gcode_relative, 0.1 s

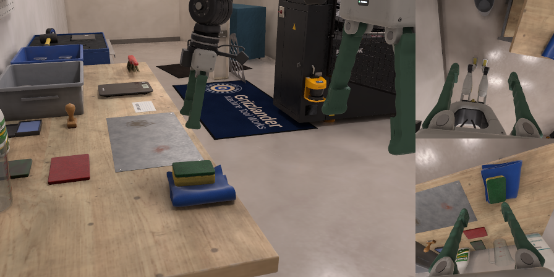R 530 -546 165, 20 -1 -98, 9 100 0, 83. L 432 -33 316, 0 0 -100, 0 -100 0, 124. Camera 744 380 490, -25 -89 -37, -96 27 -1

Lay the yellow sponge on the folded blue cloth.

T1 G91 G1 X-0.9 Y0.0 Z0.8
T2 G91 G1 X0.0 Y0.1 Z0.0
